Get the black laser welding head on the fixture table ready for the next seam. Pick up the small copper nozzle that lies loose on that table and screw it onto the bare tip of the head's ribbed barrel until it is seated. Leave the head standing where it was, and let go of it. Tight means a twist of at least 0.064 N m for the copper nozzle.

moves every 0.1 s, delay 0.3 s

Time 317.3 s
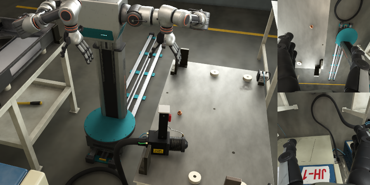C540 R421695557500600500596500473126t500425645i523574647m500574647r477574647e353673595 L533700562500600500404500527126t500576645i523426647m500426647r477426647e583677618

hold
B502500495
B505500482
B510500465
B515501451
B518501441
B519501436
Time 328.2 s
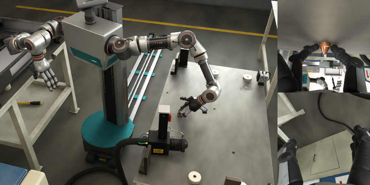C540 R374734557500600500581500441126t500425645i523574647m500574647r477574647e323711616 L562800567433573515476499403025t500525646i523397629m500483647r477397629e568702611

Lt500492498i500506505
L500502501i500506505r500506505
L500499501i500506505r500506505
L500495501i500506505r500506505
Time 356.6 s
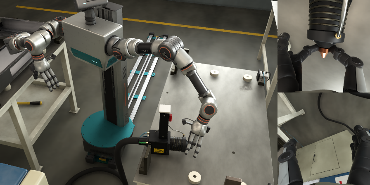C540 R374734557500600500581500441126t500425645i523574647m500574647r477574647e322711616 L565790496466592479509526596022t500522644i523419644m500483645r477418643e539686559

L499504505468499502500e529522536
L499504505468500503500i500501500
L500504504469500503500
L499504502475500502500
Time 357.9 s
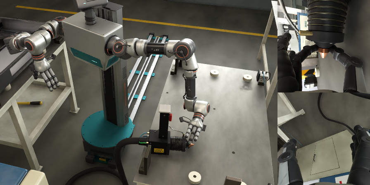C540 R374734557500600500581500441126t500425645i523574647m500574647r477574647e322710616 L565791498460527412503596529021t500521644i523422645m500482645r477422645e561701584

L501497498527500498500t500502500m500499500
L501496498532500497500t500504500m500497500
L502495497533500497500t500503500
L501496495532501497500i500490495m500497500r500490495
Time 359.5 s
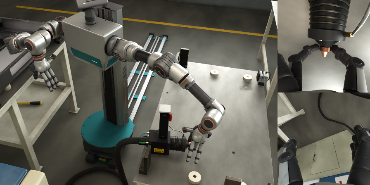C540 R374734557500600500581500441126t500425645i523574647m500574647r477574647e322710616 L566790496470594517508485598027t500526645i523398629m500482647r477399630e534702547

L500500500498500501500t500485495i500505504m500520490r500503503
L500500501496500501500t500482494i500506505m500526487r500506505
L500499501493500501500i500506505r500506505
L500499502487501501500i500506505r500507505e501474510
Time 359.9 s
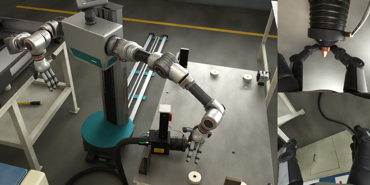C540 R374734557500600500581500441126t500425645i523574647m500574647r477574647e322710616 L566790496470594516508485599023t500525645i523398630m500484647r477400631e534702547

L500499502481500501500i500507505
L500499503478500502500i500507505r500503502
L500499504476500502500t500483494i500507504
L501500504476500502500i500506504r500499499
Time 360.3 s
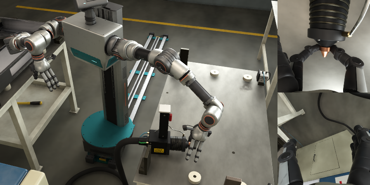C540 R374734557500600500581500441126t500425645i523574647m500574647r477574647e322710616 L566790496468595505509498600021t500523644i523405636m500485646r477407638e534695550

L500500504477500502500
L500501504477500502500i500504502
L501501504476500502500i500501501
L500502503476500502500
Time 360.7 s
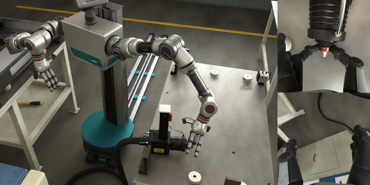C540 R374734557500600500581500441126t500425645i523574647m500574647r477574647e322710616 L566790497465589472508533594021t500523644i523414641m500485646r477413642e542684563

L500502503476500502500
L500502503477500502500t500485495i500497498m500527487
L500502503478500501500
L500501502483500501500
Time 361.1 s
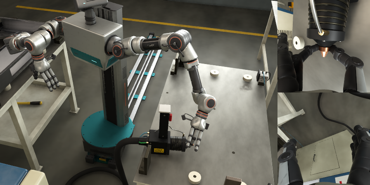C540 R374734557500600500581500441126t500425645i523574647m500574647r477574647e322710616 L566790497463572442507564576020t500522644i523415642m500484647r477416643e553686579

L500500501489500501500
L500499500494500500500
hold
hold
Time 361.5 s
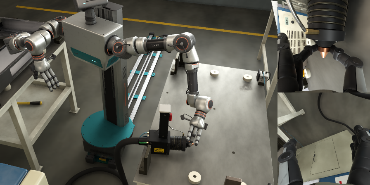C540 R374734557500600500581500441126t500425645i523574647m500574647r477574647e322710616 L566791498461551423504585553019t500521644i523414642m500484647r477416643e561694589

Lt500490496m500521490r500496498
L500498500501500500500t500497499i500499499m500507497r500499499
L500497500504500500500t500501500i500499500m500499500r500501500
L500497501508501499500t500501500i500499500m500499500r500501501
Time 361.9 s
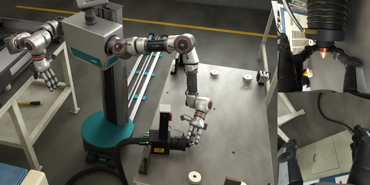C540 R374734557500600500581500441126t500425645i523574647m500574647r477574647e322710616 L566791498462547420504587549018t500520644i523415642m500484647r477416643e561696589

L500496501516501498500t500501500m500498500
L500495501523500498500t500502500m500498500
L500495501526500498500t500506500i500494496m500492499r500494496
L500496499527500498500t500508500i500494496m500492499r500490493
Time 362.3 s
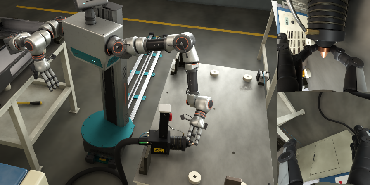C540 R374734557500600500581500441126t500425645i523574647m500574647r477574647e322710616 L566791498461552424505583555023t500523644i523415643m500482647r477416643e560693588

L500497497528500498500t500506501i500489493m500494500r500488491
L500499497528500498500t500502501i500492494m500498500r500488491
L500500497528500498500t500498501i500489491r500491493
L500499496528500498500t500498500i500490492m500503500r500494495
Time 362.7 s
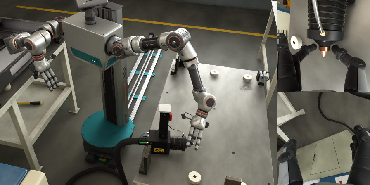C540 R374734557500600500581500441126t500425645i523574647m500574647r477574647e322710616 L566790499464581453507552585036t500529644i523412641m500475646r477409639e551683576

L499500496527500498500t500495500m500505500e478528462
L500501497526500498500t500495500m500505500
L500501498520500498500t500495500m500505500
L501501499512500499500t500495500m500505500
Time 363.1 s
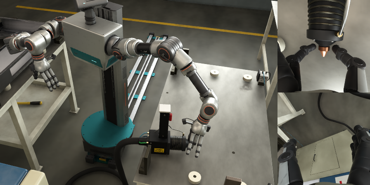C540 R374734557500600500581500441126t500425645i523574647m500574647r477574647e322710616 L566789498468594492509512599036t500529645i523399631m500475647r477399630e538686558

L500499500505500500500t500495500m500505500
Lt500495500m500501500
L500500500t500499500m500502499
Lt500493498i500501501m500514495r500500499
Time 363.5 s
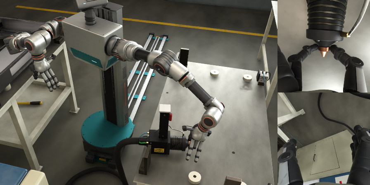C540 R374734557500600500581500441126t500425645i523574647m500574647r477574647e322710616 L566790498470594516508486599025t500523645i523397629m500480647r477399631e533699548

L500500500t500486494i500504504m500526489r500503502
L500500500498500500500t500481492i500508506m500532485r500506505
L500500501495500501500t500481492i500507506m500530485r500506504
L500499501492500501500t500480492i500506505m500530485r500504503
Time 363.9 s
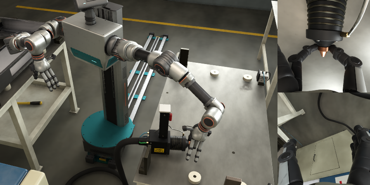C540 R374734557500600500581500441126t500425645i523574647m500574647r477574647e322710616 L566790498470594516508485599022t500521645i523398630m500481647r477401632e533700548

L500499502484500501500t500481492i500507505r500503502
L500499503476500502500i500506504r500501501
L501499504473500503500
L501500505472500502500t500483493i500505503m500532484
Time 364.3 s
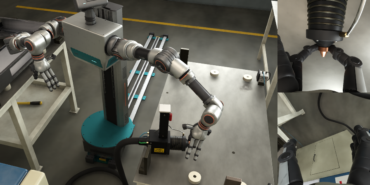C540 R374734557500600500581500441126t500425645i523574647m500574647r477574647e322710616 L566790498469595507509496600020t500520644i523406636m500482646r477410639e534696549

L501502504472500502500
L501502504474500502500t500484494i500505503
L500504502480500501500
L500504501487500501500i500503501m500533483
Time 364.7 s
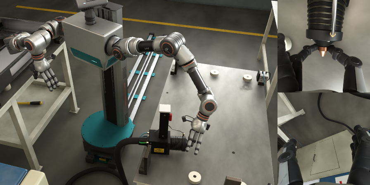C540 R374734557500600500581500441126t500425645i523574647m500574647r477574647e322710616 L566789499465588468508537593020t500518643i523413641m500481647r477411640e542683564

L500504499494500501500
L500503498t500486495i500502501
Li500504502
L500503498
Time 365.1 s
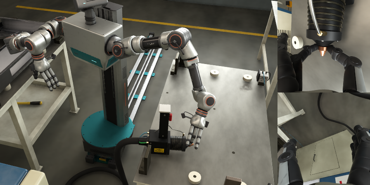C540 R374733557500600500581500441126t500425645i523574647m500574647r477574647e322711616 L566789500464576446506560580018t500517643i523417643m500481647r477411640e552683579

Lt500490497i500502501m500526488
Lt500497499i500499499m500509497
Lt500501500i500497499m500499500
L501501499m500499500
L502499500t500502500m500499500
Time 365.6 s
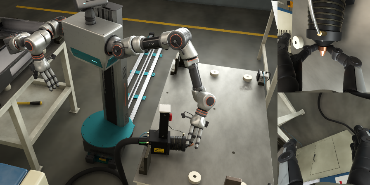C540 R374734557500600500581500441126t500425645i523574647m500574647r477574647e322710616 L566789500464576446506560580018t500517643i523421645m500481647r477411640e553684580

L504494502t500503500m500499499
L506488506t500503500
L508482509t500510501i500492495m500493499r500495496
L510476511t500516502i500490493m500488500r500491493
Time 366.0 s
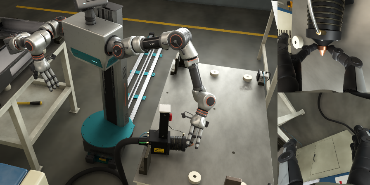C540 R374734557500600500581500441126t500425645i523574647m500574647r477574647e322710616 L566789500464576446506560580023t500519643i523418644m500478648r477411640e553683580

L511470512501500500500t500520502i500489493m500484500r500490492
L512465511t500518501i500488491m500485500r500491493
L512462511i500490492
L512459510i500493494r500497497
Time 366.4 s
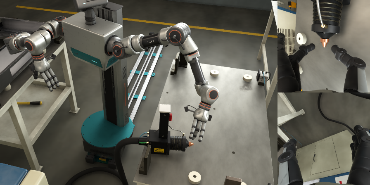C540 R374734557500600500581500441126t500425645i523574647m500574647r477574647e322710616 L570780504464576446507560580042t500529644i523411639m500470647r477405636e551678582

L512458510i500495496
L511458510r500499499
L510462509
L509469508r500497498
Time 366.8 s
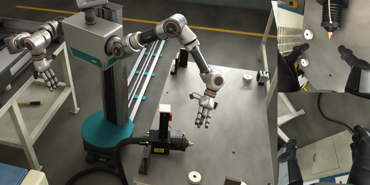C540 R374734557500600500581500441126t500425645i523574647m500574647r477574647e322710616 L576762509464577447507559580068t500543645i523399631m500458647r477399631e546668586

L507478505r500496497
L505486503r500498498e496496498
L502494501
Lr500499499
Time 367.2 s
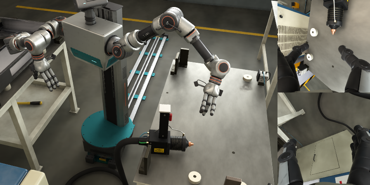C540 R374734557500600500581500441126t500425645i523574647m500574647r477574647e322710616 L580746513464577447507559580069t500544645i523397629m500458647r477399631e541661589

hold
hold
hold
hold
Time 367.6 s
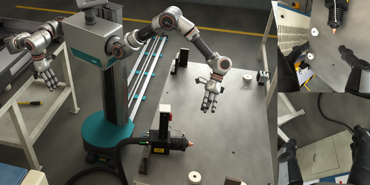C540 R374734557500600500581500441126t500425645i523574647m500574647r477574647e322710616 L581744514464576447507559580069t500544645i523397629m500458647r477399631e540660589

hold
hold
hold
hold
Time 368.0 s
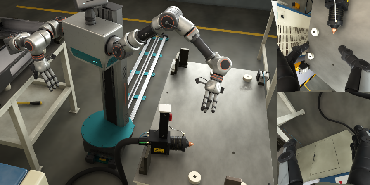C540 R374734557500600500581500441126t500425645i523574647m500574647r477574647e322710616 L581744514464576447507559580069t500544645i523397629m500458647r477399631e540660589

hold
hold
hold
hold
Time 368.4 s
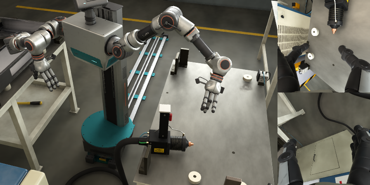C540 R374734557500600500581500441126t500425645i523574647m500574647r477574647e322710616 L581744514464576447507559580069t500544645i523397629m500458647r477399631e540660589

done
